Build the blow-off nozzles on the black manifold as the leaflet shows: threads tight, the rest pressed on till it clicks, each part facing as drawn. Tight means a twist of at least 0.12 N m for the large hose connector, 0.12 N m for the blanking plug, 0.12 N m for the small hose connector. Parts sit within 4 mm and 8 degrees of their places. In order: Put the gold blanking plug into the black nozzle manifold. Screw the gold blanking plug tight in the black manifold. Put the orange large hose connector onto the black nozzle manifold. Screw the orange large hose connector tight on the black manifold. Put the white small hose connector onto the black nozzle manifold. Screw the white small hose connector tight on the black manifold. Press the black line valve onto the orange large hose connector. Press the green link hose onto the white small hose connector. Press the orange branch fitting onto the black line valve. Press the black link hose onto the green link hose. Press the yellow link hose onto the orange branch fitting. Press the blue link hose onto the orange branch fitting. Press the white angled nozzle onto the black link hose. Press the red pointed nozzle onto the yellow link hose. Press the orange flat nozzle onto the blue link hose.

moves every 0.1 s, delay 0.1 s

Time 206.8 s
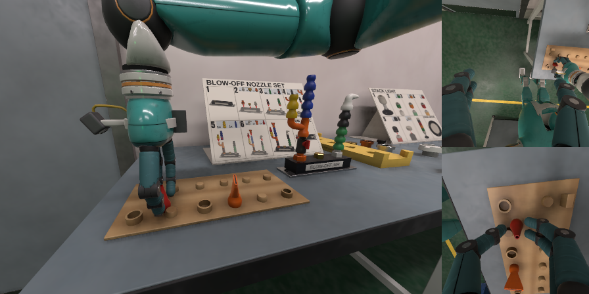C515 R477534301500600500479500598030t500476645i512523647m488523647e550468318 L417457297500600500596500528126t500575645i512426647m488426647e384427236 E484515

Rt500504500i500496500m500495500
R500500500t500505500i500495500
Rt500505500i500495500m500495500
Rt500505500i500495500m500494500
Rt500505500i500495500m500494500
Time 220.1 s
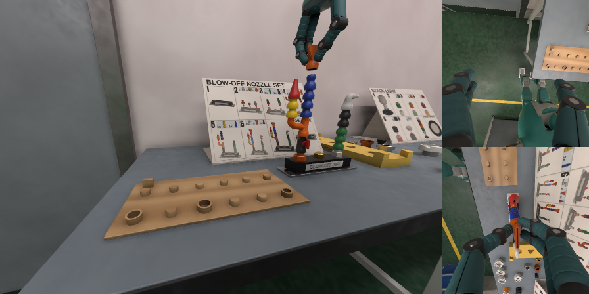C515 R552473340499600504475496597007t500489644i512513647m488513647e608444297 L417457297500600500596500528126t500575645i512426647m488426647e384427236 E484515

hold
R500501500
R501504500500499500500
R502505500
R502505500499499500500i500479489
R501505500
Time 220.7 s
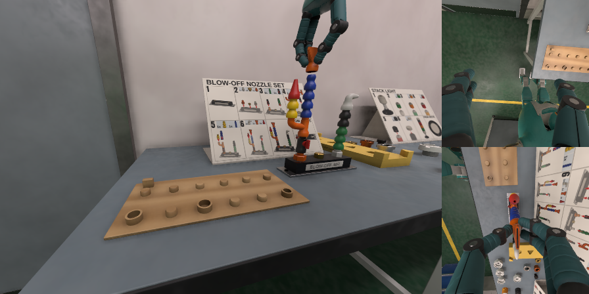C515 R552474340499600504474496596007t500489644i512513647m488513647e608444297 L417457297500600500596500528126t500575645i512426647m488426647e384427236 E484515

R500505501500499500500
R500505501
R500506500t500517492i500481490m500479490
R500506500t500512495i500484492m500483492
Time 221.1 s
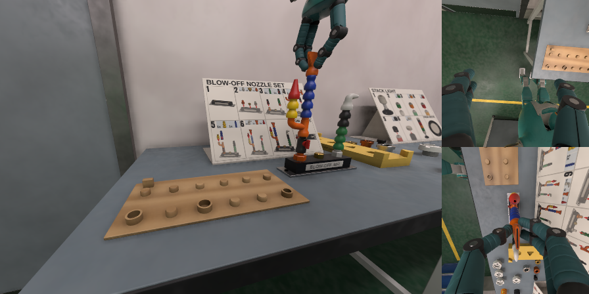C515 R552476341499600504472496596007t500489644i512513647m488513647e609445297 L417457297500600500596500528126t500575645i512426647m488426647e384427236 E484515

R500506500
R500506499t500513495
R500507500t500515494m500482492e501497498
R500508501t500517492i500482491m500481490e501500499
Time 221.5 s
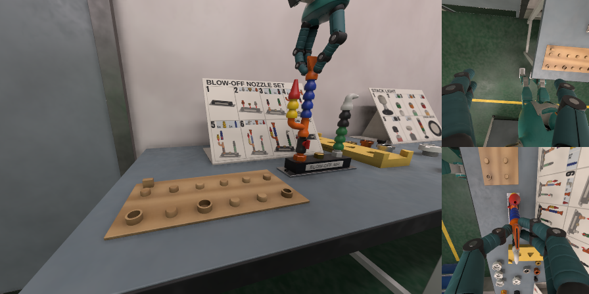C515 R552478340499600504472496596008t500488644i512512647m488513647e609446297 L417457297500600500596500528126t500575645i512426647m488426647e384427236 E484515

R501500500t500520490i500480490m500479489e499503502
R501500500
Rt500519491
hold
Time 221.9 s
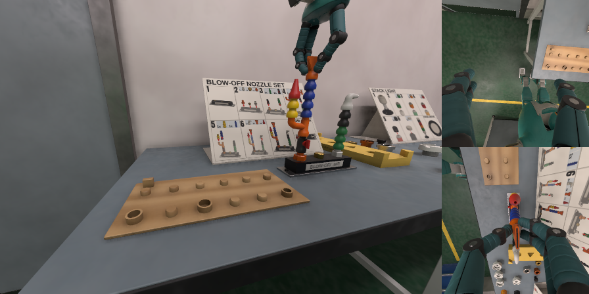C516 R552478340499600504472496596007t500488644i512512647m488513647e609446296 L417457297500600500596500528126t500575645i512426647m488426647e384426236 E484515

hold
hold
R500499501t500520491i500479489m500478489
hold
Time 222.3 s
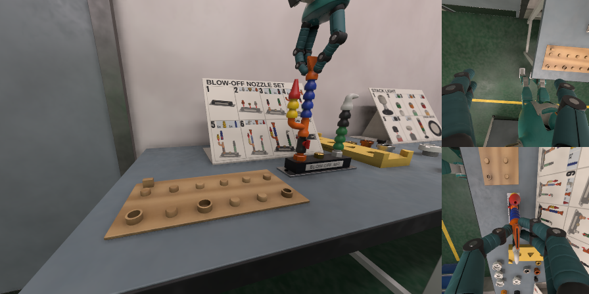C515 R552478340499600504472496596007t500488644i512512647m488513647e609446297 L417457297500600500596500528126t500575645i512426647m488426647e384427236 E484515

R500499500t500517492i500481490m500479490
Rt500512495i500484492m500483492
R500499500i500486493
hold
Rt500513495
Rt500516493i500484492m500482491
Rt500513495i500487494m500486494
Rt500504498i500496498m500495498
R500500500t500499500i500501500m500501500
Rt500498500i500502500m500502500
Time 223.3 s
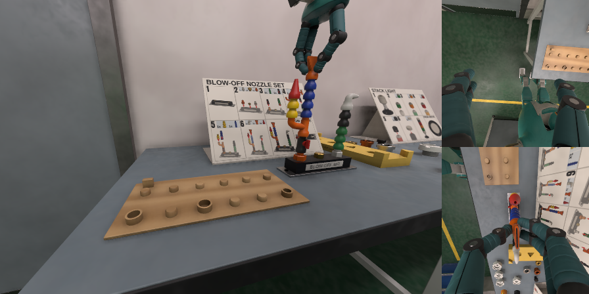C515 R552478340499600503472497596008t500487645i512512646m488512647e609446297 L417457297500600500596500528126t500575645i512426647m488426647e384426236 E484515

Rt500497500i500503500m500503500
Rt500496500i500504500m500504500
R500499500t500486500i500513499m500513499
R500489500t500488501i500511500m500511500
R501477497
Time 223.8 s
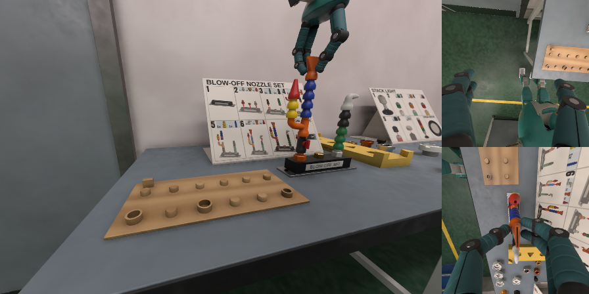C515 R552478341499600504472496596019t500482645i512517647m488518647e609446297 L417457297500600500596500528126t500575645i512426647m488426647e384427236 E484515

R504471485t500497500e501485493
R507471471499500499500m500501500e508484486
R510481460498500499500e515491482
R512493457e520496478
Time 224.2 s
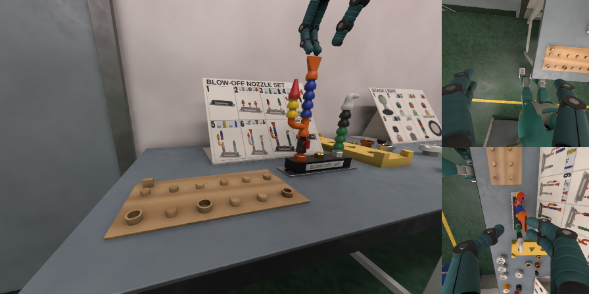C515 R554466334499600503472497596036t500473645i512526647m488526647e610440294 L417457297500600500596500528126t500575645i512426647m488426647e384427236 E484515

R511498460498500500500
R508499465
R506499474498500499500
R504499482
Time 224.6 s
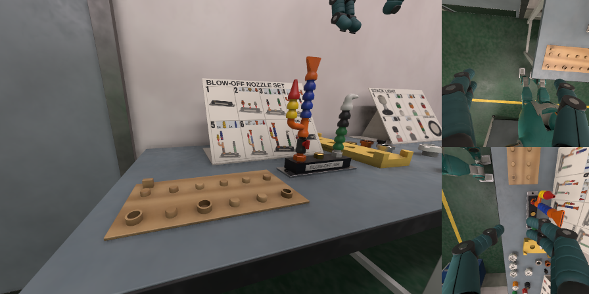C515 R559464316500600502472498596036t500473645i512526647m488526647e618440285 L417457297500600500596500528126t500575645i512426647m488426647e384427236 E484515

R502499491
hold
hold
hold
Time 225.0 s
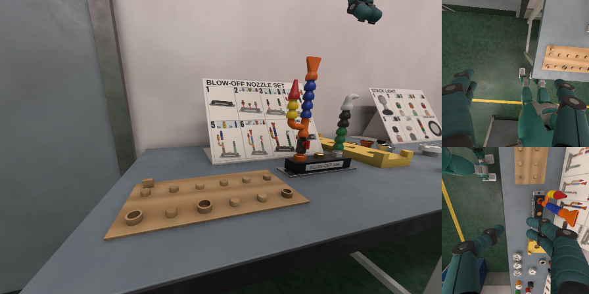C515 R560464311501600500472500596036t500473645i512526647m488526647e620439283 L417457297500600500596500528126t500575645i512426647m488426647e384427236 E484515

hold
hold
hold
hold
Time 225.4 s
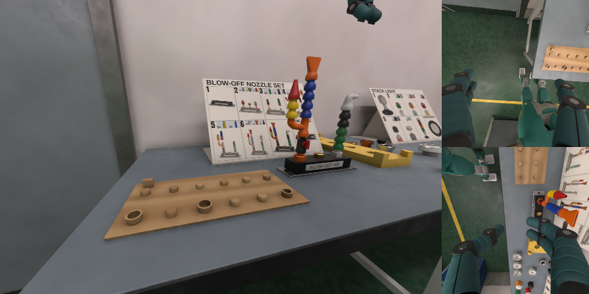C515 R560464312501600500472500596036t500473645i512526647m488526647e620439283 L417457297500600500596500528126t500575645i512426647m488426647e384427236 E484515

hold
hold
hold
hold
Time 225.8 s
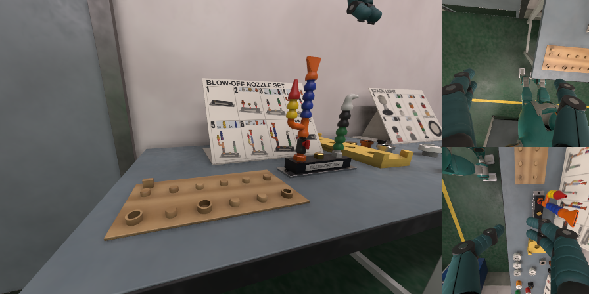C515 R560464312501600500472500596036t500473645i512526647m488526647e620439283 L417457297500600500596500528126t500575645i512426647m488426647e384427236 E484515

done
